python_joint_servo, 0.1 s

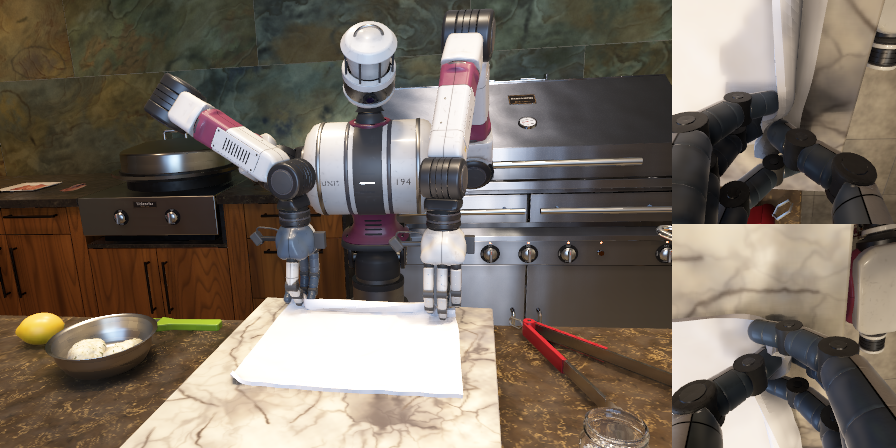R joints 136 27 52 118 114 60 79, 457 -112 47, 0 0 -100, -100 9 0, 0, tips 0 -10 142, 23 -14 140, 0 7 149, -23 -10 141. L joints 157 -3 11 114 -6 -34 11, 489 163 47, 0 0 -100, -100 10 0, 0, tips 0 -3 141, 23 -11 143, 0 -19 150, -23 13 139. Torso joints 180. Camera 1416 134 436, -96 -17 -24, -16 99 -5
right.servo_j([2.374, 0.470, 0.911, 2.064, 1.987, 1.051, 1.378])
right.gripper.move(0.000)
right.move_thumb(0.000, -0.010, 0.142)
right.move_index(0.023, -0.014, 0.140)
right.move_middle(0.000, 0.007, 0.149)
right.move_ring(-0.023, -0.010, 0.141)
left.servo_j([2.742, -0.051, 0.200, 1.997, -0.104, -0.599, 0.186])
left.gripper.move(0.000)
left.move_thumb(0.000, -0.003, 0.141)
left.move_index(0.023, -0.011, 0.143)
left.move_middle(0.000, -0.019, 0.150)
left.move_ring(-0.023, 0.013, 0.139)
torso.move(0.180)

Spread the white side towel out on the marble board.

right.servo_j([2.375, 0.471, 0.911, 2.064, 1.987, 1.051, 1.380])
right.move_thumb(0.000, -0.008, 0.139)
right.move_index(0.023, 0.005, 0.145)
right.move_middle(0.000, 0.004, 0.144)
right.move_ring(-0.023, 0.005, 0.144)
left.servo_j([2.742, -0.050, 0.200, 1.997, -0.105, -0.599, 0.185])
left.move_thumb(0.000, 0.001, 0.139)
left.move_index(0.023, -0.017, 0.145)
left.move_middle(0.000, -0.007, 0.144)
left.move_ring(-0.023, -0.006, 0.144)
